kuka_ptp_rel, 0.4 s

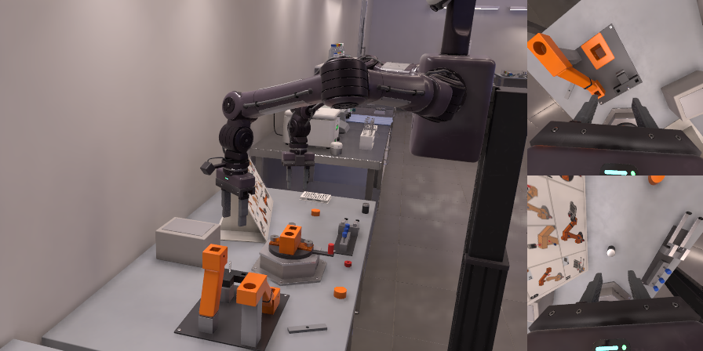R joints 94 28 -119 82 -60 14 27, 520 -137 985, -7 13 -99, -88 -48 0, 46. L joints 106 56 -123 81 -72 12 -6, 524 400 1056, 0 0 -100, 86 -52 0, 61. Torso joints 882. Base. Camera 43 1473 1525, 34 -90 -29, -93 -36 4

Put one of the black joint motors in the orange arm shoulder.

R: PTP_REL {A1 -7.40, A2 0.56, A3 1.61, A4 -5.14, A5 5.11, A6 -1.98, A7 5.23}
R: GRIP(46.3)
L: PTP_REL {A1 -2.57, A2 1.45, A3 1.20, A4 -6.83, A5 -0.26, A6 0.96, A7 8.25}
L: GRIP(65.4)
